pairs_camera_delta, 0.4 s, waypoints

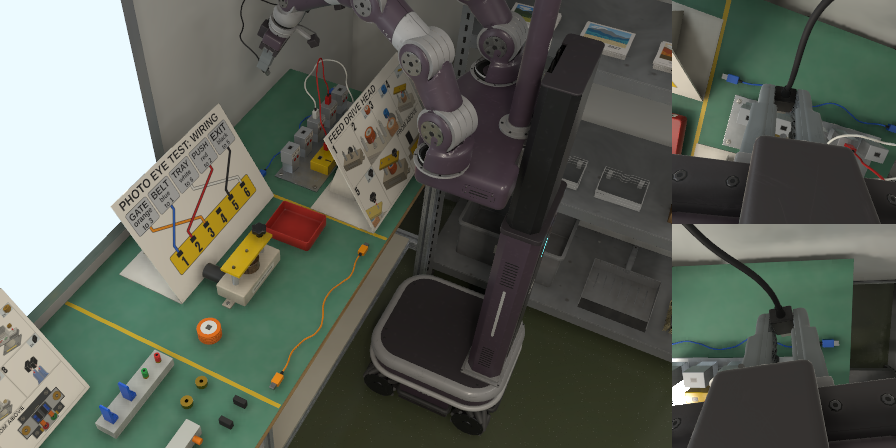R -112 -586 2131, -42 50 76, 33 -69 64, 17. L -184 -420 1945, -39 52 76, 34 -69 64, 17. Base. Camera 1456, 1 -68 -73

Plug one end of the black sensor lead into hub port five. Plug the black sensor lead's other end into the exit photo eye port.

R: position x=-1 y=+0 z=+0 rotation rx=+0.1 ry=-0.1 rz=-0.1 grip=-17 | L: rotation rx=-0.3 ry=+0.1 rz=+0.1 grip=-17 | base forward=-50 left=+9 turn_left=-3.8
